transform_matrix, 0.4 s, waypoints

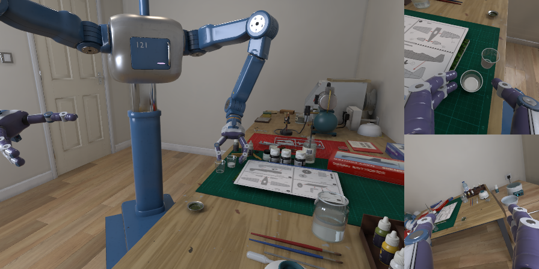R 583 -316 951, 62 77 -14, 69 -62 -37, 126, tips 0 -75 146, 12 74 147, -12 74 147. L 453 227 774, 59 -37 -72, -53 -85 0, 63, tips 0 45 146, 12 -34 147, -12 -34 147. Camera 1170 -185 1086, -89 37 -26, 38 93 0
right matrix: 0.372 0.690 0.621 0.583 -0.131 -0.624 0.771 -0.316 0.919 -0.368 -0.141 0.951; gripper: 0.126; thumb: 0.000 -0.075 0.146; index: 0.012 0.074 0.147; middle: -0.012 0.074 0.147
left matrix: 0.611 -0.528 0.590 0.453 -0.379 -0.849 -0.369 0.227 0.695 0.002 -0.719 0.774; gripper: 0.063; thumb: 0.000 0.045 0.146; index: 0.012 -0.034 0.147; middle: -0.012 -0.034 0.147

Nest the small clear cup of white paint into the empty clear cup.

right matrix: 0.371 0.691 0.620 0.583 -0.131 -0.623 0.772 -0.315 0.919 -0.367 -0.141 0.950
left matrix: 0.609 -0.529 0.591 0.453 -0.378 -0.848 -0.371 0.227 0.697 0.003 -0.717 0.775; gripper: 0.039; thumb: 0.000 0.028 0.146; index: 0.012 -0.027 0.147; middle: -0.012 -0.027 0.147
